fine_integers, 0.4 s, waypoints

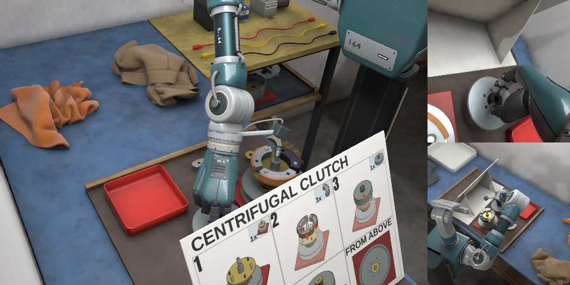R 607 52 68, -1 0 -100, 81 59 0, 21, tips 15 28 124, 24 62 125, 7 65 125, -10 43 56, -22 42 50. Base. Camera 1025 413 743, -54 -52 -66, -73 68 6
60714,5158,6786,-14195,-27936,12,2070,1506,2778,12399,2435,6225,12504,710,6471,12508,-1031,4289,5585,-2205,4190,5044,0,0,0

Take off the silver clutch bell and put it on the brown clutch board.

60719,5041,6042,-14216,-27953,-3,2042,1470,2685,12415,2447,6316,12504,710,6564,12499,-1066,4237,5564,-2165,4191,5033,-13,-7,-1
